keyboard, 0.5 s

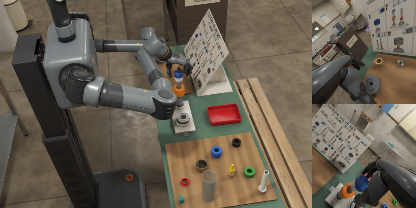R 23 1073 1271, -1 100 -2, 98 1 22, 62, tips 17 7 123, 27 86 125, 6 86 125, -13 41 63. L -68 1252 1673, 0 100 0, -39 0 -92, 96, tips 17 13 122, 29 -106 123, 6 -107 124, -13 -41 67. Base. Camera 1310, -5 70 71, 100 8 0

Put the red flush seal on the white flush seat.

R> d1 r19 s16 e2
